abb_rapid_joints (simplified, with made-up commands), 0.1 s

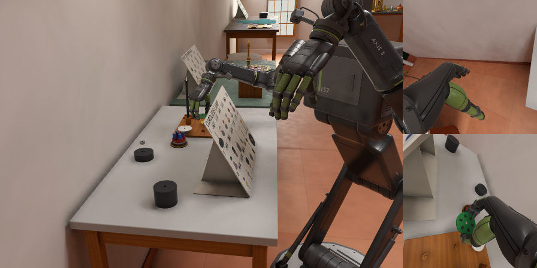R joints -39 44 63 103 82 -81 -39, 247 -570 117, 0 1 -100, 98 20 0, 47, tips 14 15 124, 24 77 125, 6 76 125, -10 43 56, -22 42 51. L joints 87 30 -36 88 51 -114 33, 549 214 436, 0 0 -100, -100 0 0, 96, tips 15 12 123, 21 -106 124, 4 -106 125, -13 -107 122, -28 -104 102. Torso joints 422. Base. Camera 1148 733 708, -52 -76 -40, -82 58 -3
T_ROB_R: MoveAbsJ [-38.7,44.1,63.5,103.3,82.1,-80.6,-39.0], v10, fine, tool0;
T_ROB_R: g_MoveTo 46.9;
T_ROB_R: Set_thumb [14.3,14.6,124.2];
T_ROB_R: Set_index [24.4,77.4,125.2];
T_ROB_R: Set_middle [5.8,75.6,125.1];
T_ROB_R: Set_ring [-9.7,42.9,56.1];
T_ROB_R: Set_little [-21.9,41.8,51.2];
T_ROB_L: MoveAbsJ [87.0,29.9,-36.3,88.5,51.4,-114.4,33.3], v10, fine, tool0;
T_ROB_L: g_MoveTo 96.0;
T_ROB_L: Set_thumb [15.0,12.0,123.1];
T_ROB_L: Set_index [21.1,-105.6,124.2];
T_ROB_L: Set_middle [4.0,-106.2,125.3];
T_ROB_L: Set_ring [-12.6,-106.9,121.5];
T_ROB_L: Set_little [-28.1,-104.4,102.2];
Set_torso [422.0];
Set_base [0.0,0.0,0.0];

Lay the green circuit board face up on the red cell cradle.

T_ROB_R: MoveAbsJ [-32.0,53.1,53.6,94.2,84.3,-77.4,-42.1], v400, fine, tool0;
T_ROB_R: g_MoveTo 32.1;
T_ROB_R: Set_thumb [15.6,32.0,121.3];
T_ROB_R: Set_index [23.1,67.2,123.5];
T_ROB_R: Set_middle [5.9,68.3,123.3];
T_ROB_R: Set_ring [-9.8,42.9,56.4];
T_ROB_R: Set_little [-21.3,41.1,51.8];
T_ROB_L: MoveAbsJ [87.1,29.9,-36.2,88.3,51.4,-114.5,33.2], v10, fine, tool0;
Set_base [0.1,0.0,0.0];
